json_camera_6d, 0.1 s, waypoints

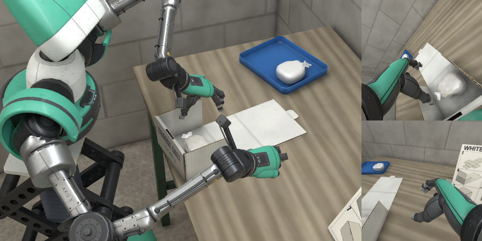R 196 103 1521, -2 23 97, 97 -23 8, 70, tips 15 4 124, 24 89 125, 6 89 125, -10 41 66, -21 39 59. L 57 -27 1694, 0 60 80, -95 24 -18, 96, tips 15 8 124, 24 -103 125, 6 -102 125, -10 -40 66, -21 -39 59. Base. Camera 1253, -5 -75 -66
{"right": {"position": [0.196, 0.103, 1.521], "rotation": [-0.239, -0.945, 0.222, 0.971, -0.227, 0.079], "gripper": 0.070, "thumb": [0.015, 0.004, 0.124], "index": [0.024, 0.089, 0.125], "middle": [0.006, 0.089, 0.125], "ring": [-0.010, 0.041, 0.066], "little": [-0.021, 0.039, 0.059]}, "left": {"position": [0.057, -0.027, 1.694], "rotation": [0.304, 0.759, -0.576, -0.953, 0.245, -0.180], "gripper": 0.096, "thumb": [0.015, 0.008, 0.124], "index": [0.024, -0.103, 0.125], "middle": [0.006, -0.102, 0.125], "ring": [-0.010, -0.040, 0.066], "little": [-0.021, -0.039, 0.059]}, "base": [0.000, 0.000, 0.000]}

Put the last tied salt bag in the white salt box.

{"right": {"position": [0.196, 0.102, 1.521], "rotation": [-0.237, -0.944, 0.230, 0.971, -0.225, 0.081], "gripper": 0.070, "thumb": [0.015, 0.004, 0.124], "index": [0.024, 0.090, 0.125], "middle": [0.006, 0.090, 0.125], "ring": [-0.010, 0.041, 0.066], "little": [-0.021, 0.039, 0.060]}, "left": {"position": [0.090, -0.065, 1.709], "rotation": [0.127, 0.818, -0.561, -0.990, 0.140, -0.021], "gripper": 0.096, "thumb": [0.015, 0.011, 0.123], "index": [0.024, -0.105, 0.124], "middle": [0.006, -0.106, 0.125], "ring": [-0.010, -0.040, 0.066], "little": [-0.022, -0.039, 0.059]}, "base": [0.000, 0.000, -0.001]}
